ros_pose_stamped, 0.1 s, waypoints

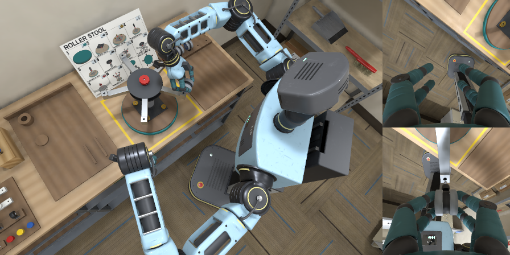R 400 -97 1129, -42 -4 -91, 8 -100 1, 31, tips 18 -24 130, 19 24 131, -19 24 131, -19 -24 131. L 403 275 1124, 0 0 -100, 6 -100 0, 45, tips 18 30 131, 19 -31 131, -19 -31 131, -19 31 131. Base. Camera 276 346 1861, 5 -36 -93, -93 -36 9
right_pose: {position: {x: 0.3999, y: -0.0970, z: 1.1295}, orientation: {x: 0.976, y: 0.037, z: -0.216, w: 0.015}}
right_gripper: {position: 0.0314}
right_thumb: {thumb_x: 0.0184, thumb_y: -0.0239, thumb_z: 0.1302}
right_index: {index_x: 0.0186, index_y: 0.0237, index_z: 0.1308}
right_middle: {middle_x: -0.0186, middle_y: 0.0237, middle_z: 0.1311}
right_ring: {ring_x: -0.0186, ring_y: -0.0240, ring_z: 0.1309}
left_pose: {position: {x: 0.4027, y: 0.2752, z: 1.1239}, orientation: {x: -0.999, y: -0.032, z: -0.001, w: 0.000}}
left_gripper: {position: 0.0451}
left_thumb: {thumb_x: 0.0184, thumb_y: 0.0302, thumb_z: 0.1310}
left_index: {index_x: 0.0186, index_y: -0.0311, index_z: 0.1307}
left_middle: {middle_x: -0.0186, middle_y: -0.0306, middle_z: 0.1311}
left_ring: {ring_x: -0.0186, ring_y: 0.0305, ring_z: 0.1311}
base: {forward: 0.0000, left: 0.0000, turn_left: 0.000}

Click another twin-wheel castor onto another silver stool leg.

right_pose: {position: {x: 0.3996, y: -0.0948, z: 1.1258}, orientation: {x: 0.976, y: 0.046, z: -0.214, w: 0.013}}
right_gripper: {position: 0.0166}
right_thumb: {thumb_x: 0.0184, thumb_y: -0.0034, thumb_z: 0.1226}
right_index: {index_x: 0.0186, index_y: -0.0082, index_z: 0.1159}
right_middle: {middle_x: -0.0186, middle_y: -0.0082, middle_z: 0.1162}
right_ring: {ring_x: -0.0186, ring_y: 0.0086, ring_z: 0.1158}
left_pose: {position: {x: 0.4034, y: 0.2733, z: 1.1239}, orientation: {x: -0.999, y: -0.036, z: 0.000, w: 0.000}}
left_gripper: {position: 0.0446}
left_thumb: {thumb_x: 0.0185, thumb_y: 0.0304, thumb_z: 0.1311}
left_index: {index_x: 0.0186, index_y: -0.0310, index_z: 0.1307}
left_middle: {middle_x: -0.0186, middle_y: -0.0302, middle_z: 0.1310}
left_ring: {ring_x: -0.0186, ring_y: 0.0315, ring_z: 0.1314}
base: {forward: -0.0001, left: -0.0003, turn_left: 0.000}
